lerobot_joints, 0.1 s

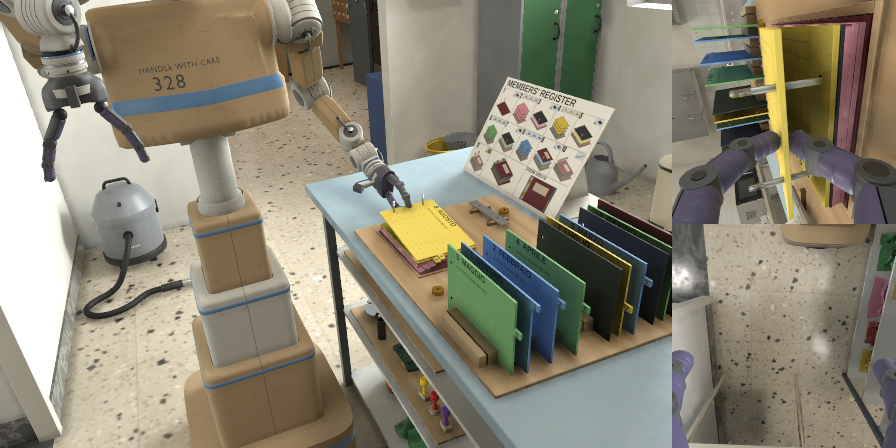R joints 126 7 -126 60 -84 46 44, 470 -217 393, 0 0 -100, 0 100 0, 126, tips 0 -74 146, 0 74 147. L joints -44 9 19 99 -8 17 12, 270 428 64, 95 9 -28, -29 2 -96, 4, tips 0 10 144, 0 -10 147. Torso joints 652. Base. Camera 1411 -104 679, -85 26 -46, 34 94 -10
{"right_j1.pos": 126.1, "right_j2.pos": 7.0, "right_j3.pos": -126.2, "right_j4.pos": 60.4, "right_j5.pos": -83.7, "right_j6.pos": 45.6, "right_j7.pos": 44.2, "right_grip.pos": 100, "right_thumb_x.pos": 0.0, "right_thumb_y.pos": -74.4, "right_thumb_z.pos": 146.1, "right_index_x.pos": 0.0, "right_index_y.pos": 73.6, "right_index_z.pos": 146.7, "left_j1.pos": -44.2, "left_j2.pos": 8.6, "left_j3.pos": 18.8, "left_j4.pos": 99.5, "left_j5.pos": -8.2, "left_j6.pos": 17.1, "left_j7.pos": 12.3, "left_grip.pos": 3, "left_thumb_x.pos": 0.0, "left_thumb_y.pos": 10.2, "left_thumb_z.pos": 144.5, "left_index_x.pos": 0.0, "left_index_y.pos": -10.0, "left_index_z.pos": 146.5, "t1.pos": 652.2, "forward.pos": 0.0, "left.pos": 0.0, "turn_left.pos": 0.0}

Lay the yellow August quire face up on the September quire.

{"right_j1.pos": 126.2, "right_j2.pos": 7.1, "right_j3.pos": -126.1, "right_j4.pos": 60.6, "right_j5.pos": -83.7, "right_j6.pos": 45.5, "right_j7.pos": 44.3, "right_grip.pos": 100, "right_thumb_x.pos": 0.0, "right_thumb_y.pos": -74.4, "right_thumb_z.pos": 146.1, "right_index_x.pos": 0.0, "right_index_y.pos": 73.6, "right_index_z.pos": 146.8, "left_j1.pos": -45.8, "left_j2.pos": 9.6, "left_j3.pos": 19.0, "left_j4.pos": 104.6, "left_j5.pos": -8.9, "left_j6.pos": 6.9, "left_j7.pos": 13.1, "left_grip.pos": 2, "left_thumb_x.pos": 0.0, "left_thumb_y.pos": 9.0, "left_thumb_z.pos": 144.7, "left_index_x.pos": 0.0, "left_index_y.pos": -10.2, "left_index_z.pos": 146.5, "t1.pos": 652.2, "forward.pos": 0.1, "left.pos": 0.0, "turn_left.pos": 0.0}
